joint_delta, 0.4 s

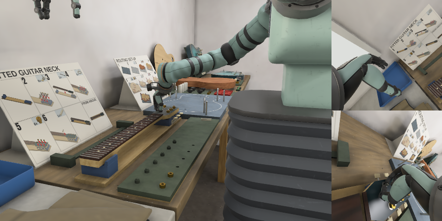R joints 40 46 -57 93 57 -109 140, 485 -286 43, 0 0 -100, 61 -79 0, 4, tips 15 27 90, 15 51 91, 5 36 61. L joints 78 76 -55 110 101 -94 82, 501 254 389, 0 0 -100, -100 0 0, 70, tips 12 2 105, 18 -80 105, 3 -81 105. Torso joints 385. Base. Camera 77 774 329, 32 -92 -24, -94 -33 0

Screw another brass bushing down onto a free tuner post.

R499504503508504494502496t500503499i500497499m500500495 Lt500500500i500500500m500500500 B500500500
